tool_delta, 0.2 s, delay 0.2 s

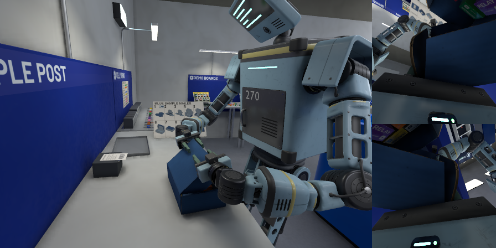R 48 288 721, 29 2 -96, 92 -26 28, 50. L 71 286 635, -30 0 95, -92 27 -29, 50. Base. Camera 460, 1 25 97, 100 -3 0

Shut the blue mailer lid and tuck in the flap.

R547517502500503461499 L546484503499503539499 B500500500
